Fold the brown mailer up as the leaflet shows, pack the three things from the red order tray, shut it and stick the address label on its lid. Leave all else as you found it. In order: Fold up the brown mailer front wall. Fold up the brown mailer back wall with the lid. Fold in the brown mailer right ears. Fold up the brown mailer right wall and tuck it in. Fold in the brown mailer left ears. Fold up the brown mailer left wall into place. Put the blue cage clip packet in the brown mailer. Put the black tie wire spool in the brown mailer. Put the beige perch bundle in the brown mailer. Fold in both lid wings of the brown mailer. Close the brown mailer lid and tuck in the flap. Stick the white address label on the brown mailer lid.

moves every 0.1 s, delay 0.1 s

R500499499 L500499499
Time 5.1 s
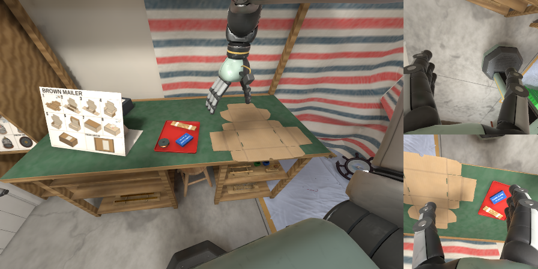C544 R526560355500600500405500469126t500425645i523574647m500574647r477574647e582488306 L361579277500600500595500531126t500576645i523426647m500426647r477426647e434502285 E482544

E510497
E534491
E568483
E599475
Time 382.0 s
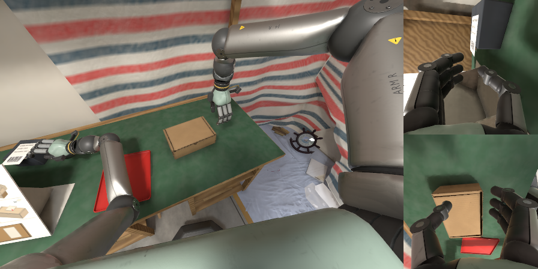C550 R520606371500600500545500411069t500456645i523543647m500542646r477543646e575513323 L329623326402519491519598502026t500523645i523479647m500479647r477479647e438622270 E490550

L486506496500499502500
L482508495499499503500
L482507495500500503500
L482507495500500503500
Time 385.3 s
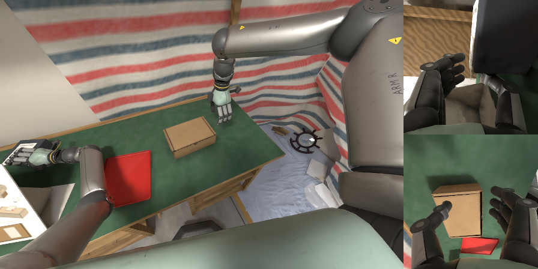C550 R520606371500600500545500411069t500456645i523543647m500542646r477543646e575513323 L300632321401505489504600501019t500520645i523483647m500483647r477483647e418617272 E490550

Lt500496500i500505500m500505500r500505500
Lt500496500i500505500m500505500r500505500
Lt500496500i500505500m500505500r500506500
Lt500496500i500506500m500505500r500506500
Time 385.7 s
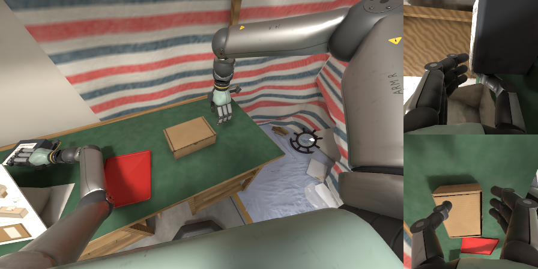C550 R520606371500600500545500411069t500456645i523543647m500542646r477543646e575513323 L300632321401505489504600501010t500515645i523489647m500488647r477489647e418617272 E490550

Lt500496500i500506500m500505500r500506500
Lt500496500i500505500m500505500
Lt500496501i500501500m500504500
Lt500496500
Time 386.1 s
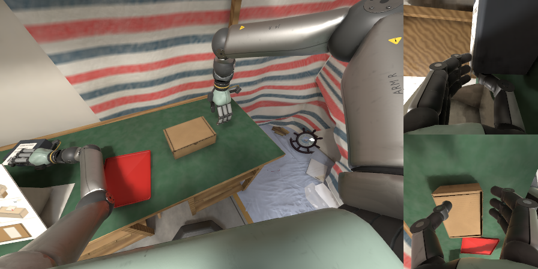C550 R520606371500600500545500411069t500456645i523543647m500542646r477543646e575513323 L300631321401504489504600501000t500511645i523493647m500493647r477495647e418616272 E490550

Lt500495500i500500499m500501500
Lt500496498i500505498m500504498r500503499
Lt500491495i500509496m500507496r500506497
Lt500487492i500511495m500510495r500508496
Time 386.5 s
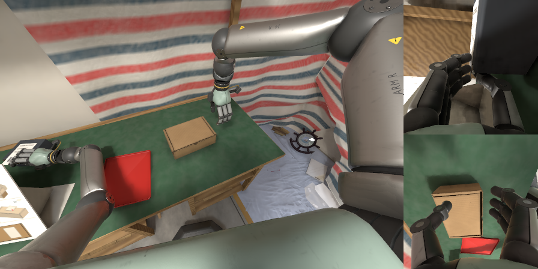C550 R520606371500600500545500411069t500456645i523543647m500542646r477543646e575513323 L300631321401504489504600501000t500508645i523493647m500494647r477497646e418616272 E490550

Lt500488493i500510496
Lt500489494m500512495
Li500508497
Lr500501500
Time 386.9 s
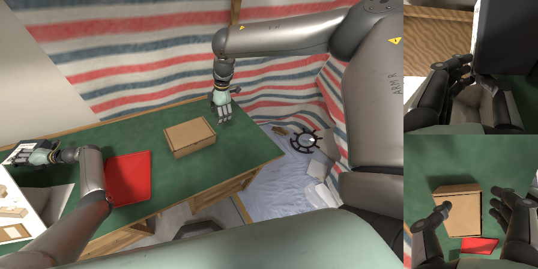C550 R520606371500600500545500411069t500456645i523543647m500542646r477543646e575513323 L299631321401504489504600501000t500507644i523496646m500493647r477503643e418616272 E490550

hold
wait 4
L502499499
L501497499
L502496499
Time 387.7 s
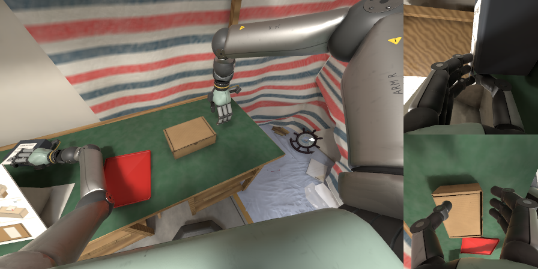C550 R520606371500600500545500411069t500456645i523543647m500542646r477543646e575513323 L299631321401504489504600501000t500507644i523496646m500493647r477504643e418616272 E490550

L502495498
L502495498t500490495i500505498m500513495
L502494497
L502493497
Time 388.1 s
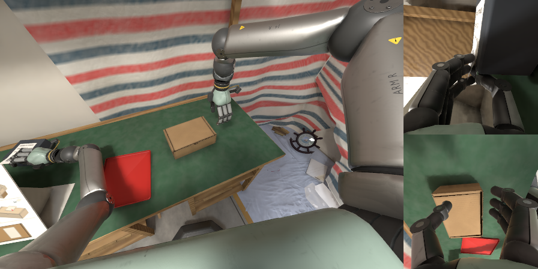C550 R520606370500600500545500411069t500456645i523543647m500542646r477543646e575513323 L300630321401505489505600501000t500507644i523498646m500494647r477504643e418617272 E490550

L502493497
hold
Lt500489495i500503499m500514494
hold
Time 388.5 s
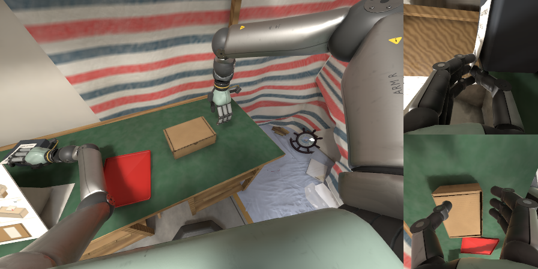C550 R520606371500600500545500411069t500456645i523543647m500542646r477543646e575513323 L300628321401505489505600501000t500507644i523499646m500494647r477504643e418617271 E490550

hold
L501495499
L500493498
L501493498
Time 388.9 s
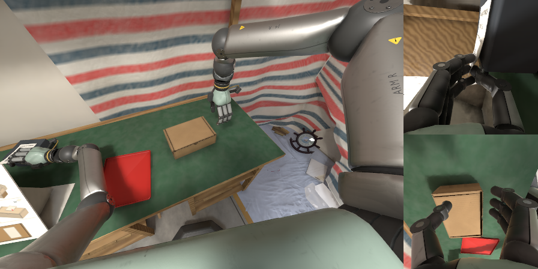C550 R520606371500600500545500411069t500456645i523543647m500542646r477543646e575513323 L300627321401505489505600501000t500507644i523499646m500494647r477504643e419617271 E490550

L501492499
L501492499m500515493r500501500
L501491499
L501490499
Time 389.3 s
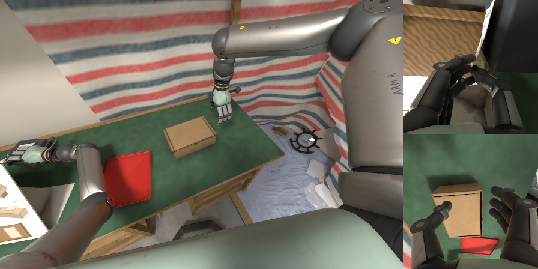C550 R520606371500600500545500411069t500456645i523543647m500542646r477543646e575513323 L300625320401505489505600501000t500507644i523499646m500494647r477504643e419618271 E490550

L501489499
L501489499
L501488499
L502487499
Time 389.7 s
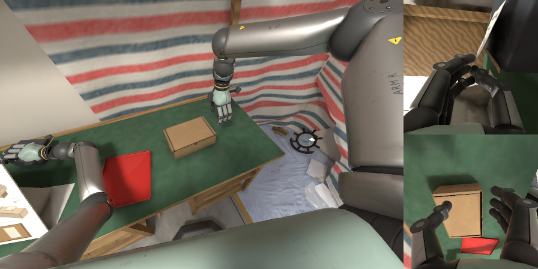C550 R520606371500600500545500411069t500456645i523543647m500542646r477543646e575513323 L300620321401505489505600501000t500507644i523499646m500494647r477505643e419618271 E490550

L502487499
L502492499
Li500502499m500516492
hold
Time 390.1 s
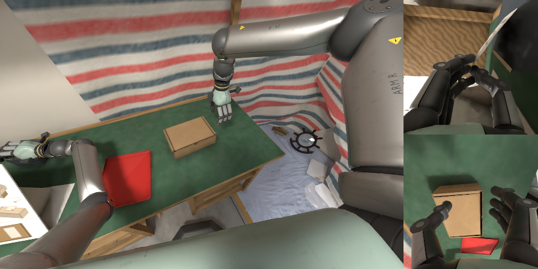C550 R520606371500600500545500411069t500456645i523543647m500542646r477543646e575513323 L300617321401505489505600501000t500507644i523499646m500494647r477505643e419618271 E490550

hold
Rt500503500i500496500m500496500r500496500 L502492499
Rt500507500i500493500m500493500r500493500 L504486499
Rt500510500i500490500m500490500r500490500 L507484500
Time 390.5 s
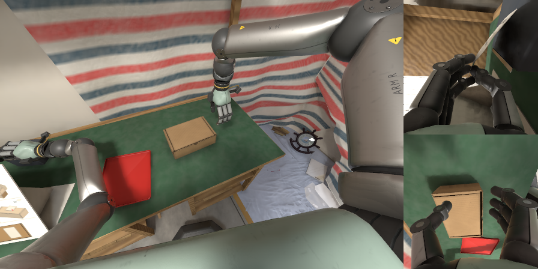C550 R520606371500600500545500411067t500456645i523541647m500541646r477541646e575513323 L301615320401505489504600501000t500507644i523498646m500494647r477505643e419618271 E490550

Rt500512500i500489500m500489500r500489500 L510486501500501500500
Rt500512500i500488500m500488500r500488500 L518487504500503500500
Rt500512500i500488500m500488500r500488500 L527489507500504499500
Rt500512500i500488500m500488500r500488500 L535490511500504499500
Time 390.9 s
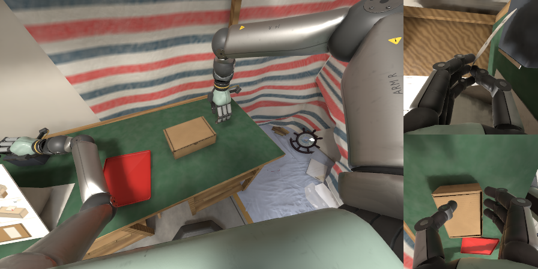C550 R520606371500600500545500411041t500469645i523528647m500528646r477528647e575513323 L307609322400505492505600501000t500507644i523498646m500494647r477505643e424620270 E490550

Rt500512500i500488500m500489500r500488500 L537490515500504499500
Rt500513500i500489500m500489500r500489500 L535491521500507499500
Rt500507498i500496499m500497499r500497499 L529492524500510499500
Rt500501500i500499500m500499500r500499500 L527494529500512499500
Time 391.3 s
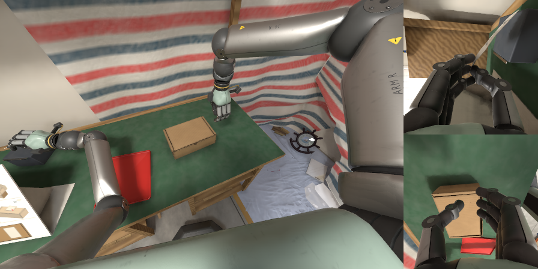C550 R520606371500600500545500411015t500482645i523515647m500515647r477515647e575513323 L321606330400507501507600500000t500507644i523498646m500494647r477505643e431622269 E490550

Rt500502500i500498500m500498500r500498500 L527494533500512499500t500490495i500501500m500517491
Rt500505498i500497499r500498499 L526495535500512499500
Rt500515493i500492497m500493497r500493497 L526494536500513499500
Rt500502500i500499500m500498500r500498500 L527495534499513499500
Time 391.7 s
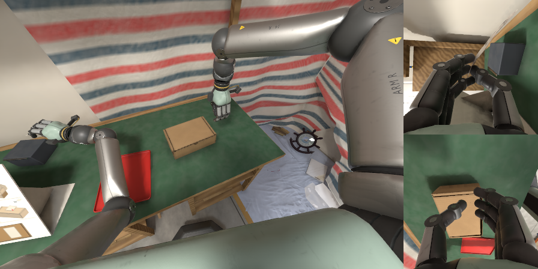C550 R520606371500600500545500411009t500486644i523513646m500513646r477513646e575513323 L333604346402509519509600498000t500507644i523498647m500494647r477505643e436622270 E490550

Rt500504499i500498500m500497499r500498500 L530495532499514499500e505501498
Rt500494504i500502502m500502502r500503502 L531496530500515499500
Rt500499501i500500501m500500501r500500501 L532496530500516499500
Rt500496502i500501501m500501501r500501501 L534497530500517499500
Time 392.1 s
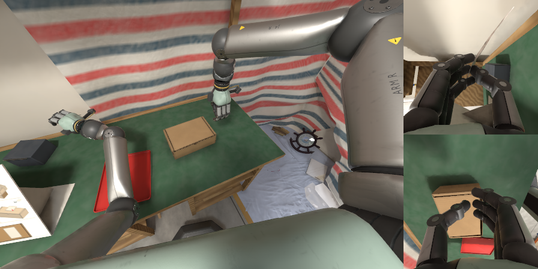C550 R520606371500600500545500411004t500489644i523511646m500511646r477512646e575514323 L346603361409511539510599495000t500507644i523498647m500494647r477505643e439624268 E490550

Rt500498501 L534497528500517499500
L534497528499517499500
L535496528499517499500
L535497528500517499500
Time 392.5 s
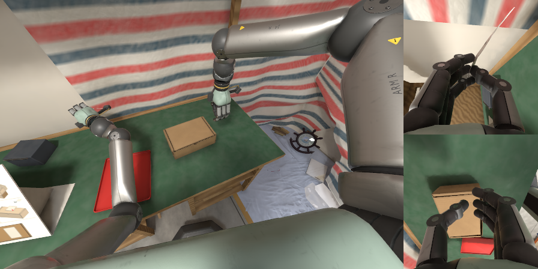C550 R520606371500600500545500411007t500487645i523511647m500512647r477512647e575514323 L361601374421513561510599492000t500507644i523498647m500494647r477505643e441625266 E490550

L535498528500517499500
L535498527500517500500
L534498525500517500500
L535499521500517500500
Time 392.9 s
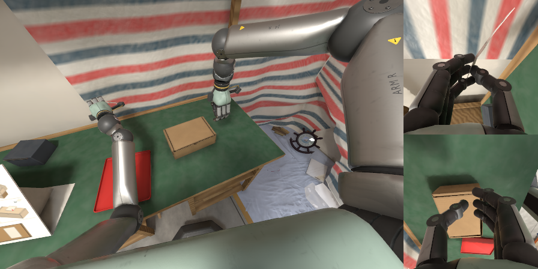C550 R520606371500600500545500411007t500487645i523511647m500512647r477512647e575514323 L377601387439514578508599489000t500507644i523498647m500494647r477505643e441626265 E490550

L537499518500517500500
L540500516501517500500
L541500514501517500500
L541500511500517500500
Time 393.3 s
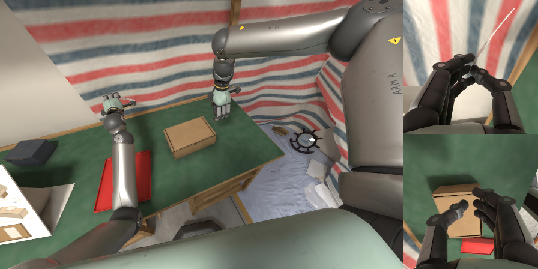C550 R520606371500600500545500411007t500487645i523511647m500512647r477512647e575514323 L394601396460513591505599488000t500507644i523498647m500494647r477505643e441627263 E490550

R499499497501500500500 L541499509501518500500
R497499489504500502500 L542499507501518500500
R494499481507500504500 L542499504501517500500
R492499477508500504500 L540499501501517500500
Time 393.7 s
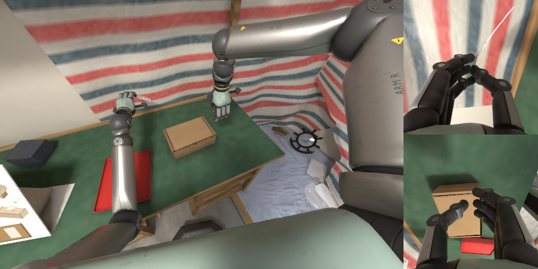C550 R519606368498600504545504411007t500487645i523511647m500512647r477512647e580513322 L413602400484513598502599487000t500507644i523498647m500494647r477505643e441628261 E490550

R490499477509500504500 L537500500500517500500
R488500478509500505500 L535501499501517500500
R488500479508500505500 L534501498502517500500
R489501480508500504500 L534502495501517501500
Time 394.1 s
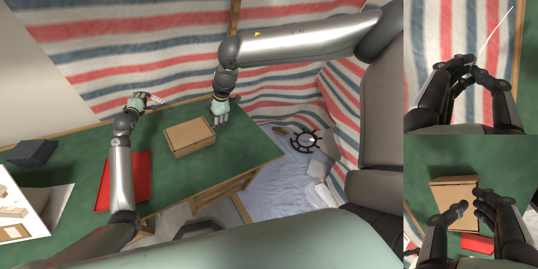C550 R515606359491598517545519413007t500487645i523511647m500512647r477512647e587514320 L429602401508512599499599489000t500507644i523498647m500494647r477505643e438628261 E490550

R487502481509499504500 L533502493502517501500
R486503482509500505500 L534502490502517501500
R486503484509500505500 L533503488502517501500
R486503484509500505500 L533503486502518500500
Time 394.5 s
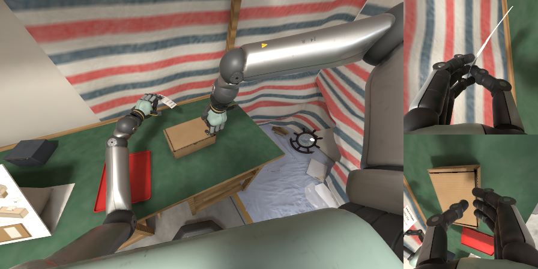C550 R509608352484594530543533416007t500487645i523511647m500512647r477512647e588514320 L445603398532510594495599492000t500507644i523498647m500494647r477505643e435627261 E490550

R486503484509500504500 L531502486502517500500
R485504485509500504500e488499504 L528502484502517501500t500491496i500502499m500517491e492496506
R485504486508499504500 L528503482502517501500
R490502491505500503500 L525503480502516501500
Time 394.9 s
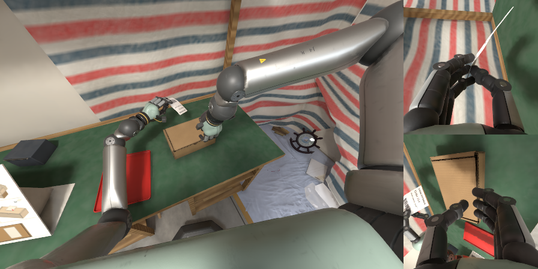C550 R503609346478588542540547422007t500487645i523511647m500512647r477512647e584514321 L459605391555508583492600496000t500507644i523498647m500494647r477505643e432626263 E490550

L525504479502516500500
L523504479502516500500
L523504479503516500500
L521505479503515500500
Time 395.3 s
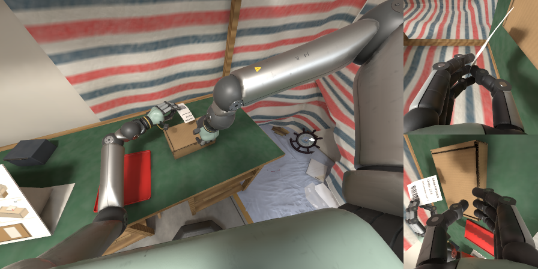C550 R501610344477587544539550423007t500487645i523511647m500512647r477512647e583514322 L470607382572506569491600501000t500507644i523498646m500494647r477505643e428625264 E490550

L521505478502516500500
L520505477502515500500
L518505478502514501500e485493506
L511503486501509501500
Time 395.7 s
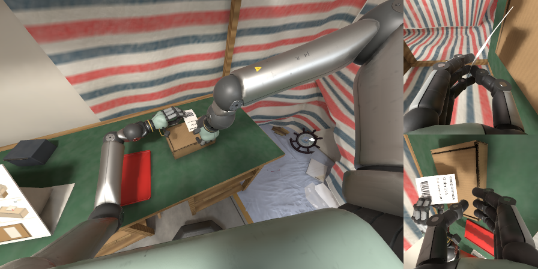C550 R501610344477587544539550423007t500487645i523511647m500512647r477512647e583514322 L479610373586504551492599506000t500507644i523498646m500494647r477505643e424623265 E490550

L503500494
hold
hold
hold
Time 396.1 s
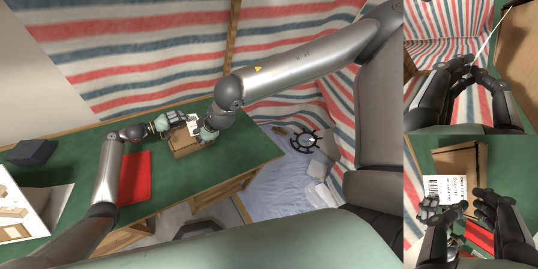C550 R501610344477587544539550423007t500487645i523511647m500512647r477512647e583514322 L481610370588504546492599507000t500507644i523498646m500494647r477505643e422623265 E490550

hold
hold
R499499499
hold
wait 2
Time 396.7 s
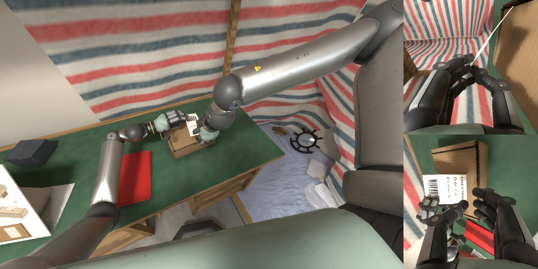C550 R501609344477587544539550423007t500487645i523511647m500512647r477512647e582514322 L481610370588504546492599507000t500507644i523498646m500494647r477505643e422622265 E490550

R499502502 L500502499501500499500e495498500
R498505504 L500505499
R497506505 L499507499501500500500e492499499
R496506505 L499506498
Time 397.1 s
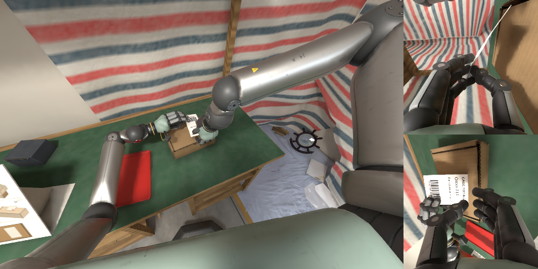C550 R500611346477587544539550423007t500487645i523511647m500512647r477512647e582516323 L481612370589503546492599508000t500507644i523498646m500494647r477505643e420622265 E490550

R497505505 L499506498502500500500
R497505505 L500506498
R498506505 L500506497502500501500
R498506505 L499505497503500502500
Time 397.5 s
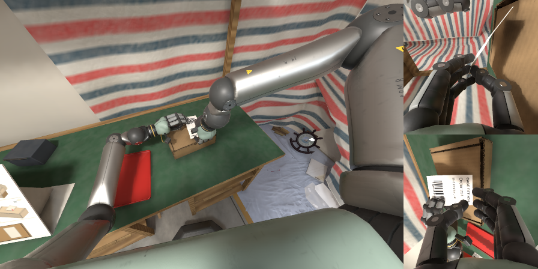C550 R498614349477587544539550423007t500487645i523511647m500512647r477512647e580518324 L481615370589502546492599511000t500507644i523498646m500494647r477505643e420623263 E490550

R497505505 L498505497504500502500
R497504505 L497504497505500501500
R497505505 L498503497504500501500
R497505505 L499502497503501502500
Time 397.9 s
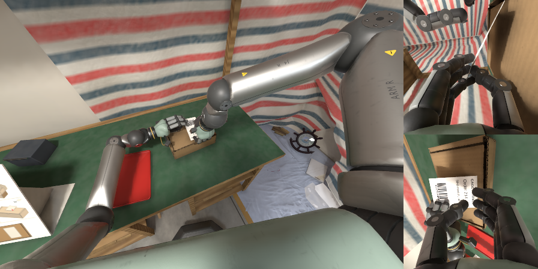C550 R497617351477587544539550423007t500487645i523511647m500512647r477512647e579520325 L480617369588501547490598517000t500507644i523498646m500494647r477505643e419623262 E490550

R497505506 L499501497
R498505505 L499500498501500501500
R499503502
L501499499501500500500
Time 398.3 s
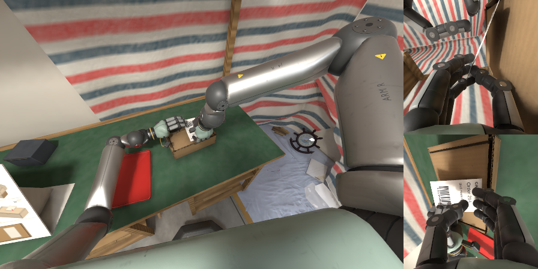C550 R496619354477587544539550423007t500487645i523511647m500512647r477512647e578522326 L479618368589502546488598519000t500507644i523498646m500494647r477505643e418623262 E490550

R500499499
hold
L500499499
R499501501 L499499500
R497504503499500500500 L499499501
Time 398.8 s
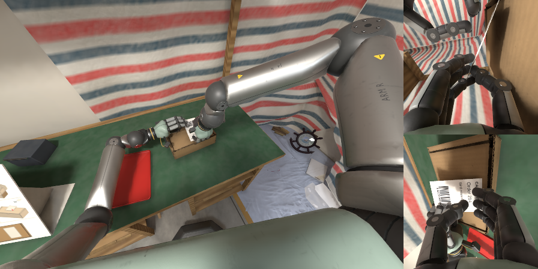C550 R496619354477587544539550423007t500487645i523511647m500512647r477512647e578522326 L479618368589502546488597519000t500507644i523498646m500494647r477505643e418623262 E490550

R497505505499500499500 L499499501
R498505505499500499500 L499499501
R498505504499500499500 L499499501
R498505504498500499500
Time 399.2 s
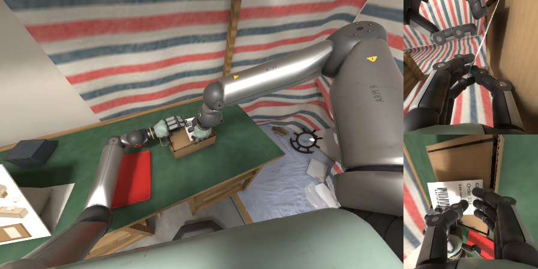C550 R495622356478588543540548422007t500487645i523511647m500512647r477512647e576524327 L479618369589502546488597519000t500507644i523498646m500494647r477505643e418622263 E490550

R498505504
R497506504498500499500 L501499499
R498505503e494501502
R499504503499500500500
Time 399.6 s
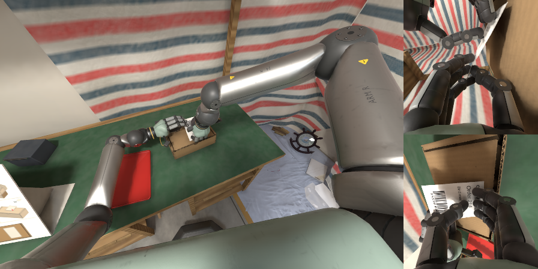C550 R493624358479589540541545421007t500487645i523511647m500512647r477512647e574525328 L479618370589502546488597519000t500507644i523498646m500494647r477505643e418622263 E490550

R499503502499500500500
R499503501 L501499498
R499502501
R499503500 L501499498
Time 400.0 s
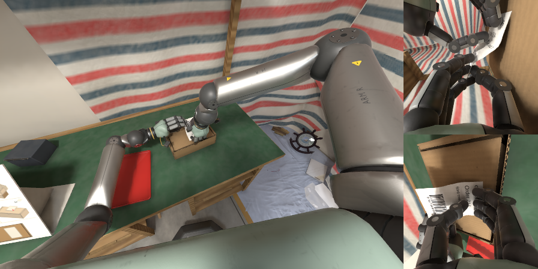C550 R493626359479590539541544420007t500487645i523511647m500512647r477512647e573526328 L479618369589502546488597519000t500507644i523498646m500494647r477505643e418623262 E490550

R499503500i500501500
Ri500502500m500501500 L500499499
R500502499
R500503499i500503501m500502501
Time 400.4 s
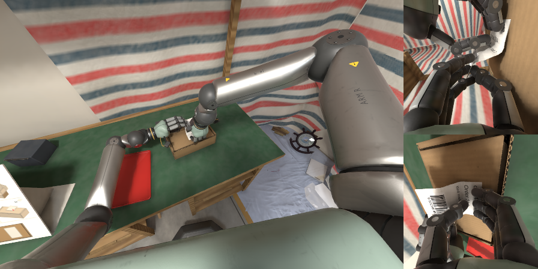C550 R493627360479590539541544420006t500487645i523510646m500511646r477511646e573527328 L479618369589502546488597519000t500507644i523498646m500494647r477505643e418623262 E490550

Rr500502501 Li500501500
Ri500504501m500503501
Rr500503501
Ri500504501 Lt500492497i500506496m500516491
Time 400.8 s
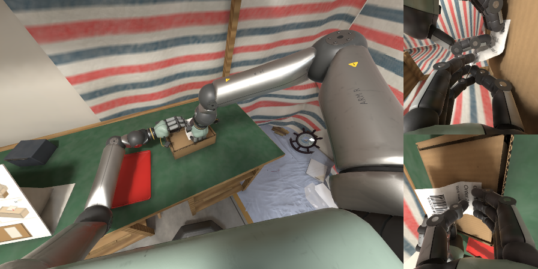C550 R493627360479590539541544420006t500487645i523510646m500510646r477510646e573527329 L479618369589502546488597519000t500507644i523498646m500494647r477505643e418623263 E490550

Ri500504502m500504502 Lt500494498i500505497m500512494
Ri500505502r500504502 L500498499t500498499i500501500m500504498
Rm500504502 L500496499t500500499i500498502m500499500
Ri500505502 L500496499i500497501r500499500
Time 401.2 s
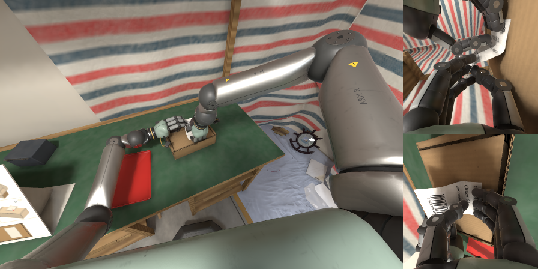C550 R493627360479590539541545420006t500487645i523511646m500511646r477511646e573527329 L479618369589502546488597519000t500508645i523500646m500494647r477505643e418623262 E490550

Rm500504502 L500496499t500500499i500497501m500499500r500498500
Ri500505503m500505502r500504502 Lt500500499i500497500
Lt500501499i500496500m500498499r500496500
L500498500t500505500i500491500m500493499r500489502
